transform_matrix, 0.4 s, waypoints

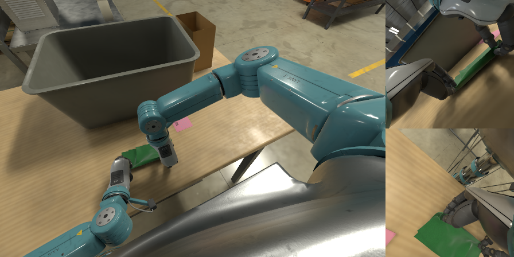R 372 -71 26, 46 -5 -88, -88 7 -47, 2, tips 15 39 123, 21 55 124, 4 57 125. L 386 74 27, 47 -5 -88, -87 14 -47, 0, tips 11 -40 123, 21 -51 125, 4 -56 125. Head -27 55. Camera 100 -33 564, 51 -26 -82, -45 -89 0
right matrix: -0.084 -0.882 0.464 0.372 -0.996 0.070 -0.046 -0.071 0.008 -0.466 -0.885 0.026; gripper: 0.002; thumb: 0.015 0.039 0.123; index: 0.021 0.055 0.124; middle: 0.004 0.057 0.125
left matrix: -0.151 -0.869 0.472 0.386 -0.988 0.144 -0.052 0.074 -0.023 -0.474 -0.880 0.027; gripper: 0.000; thumb: 0.011 -0.040 0.123; index: 0.021 -0.051 0.125; middle: 0.004 -0.056 0.125
head: -0.469 0.960

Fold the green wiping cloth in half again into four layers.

right matrix: -0.089 -0.882 0.462 0.364 -0.996 0.077 -0.046 -0.070 0.005 -0.464 -0.886 0.035; gripper: 0.039; thumb: 0.016 0.020 0.124; index: 0.021 0.074 0.125; middle: 0.004 0.073 0.125
left matrix: -0.157 -0.869 0.469 0.379 -0.987 0.152 -0.049 0.075 -0.028 -0.471 -0.882 0.036; gripper: 0.039; thumb: 0.015 -0.020 0.124; index: 0.021 -0.073 0.125; middle: 0.004 -0.074 0.125
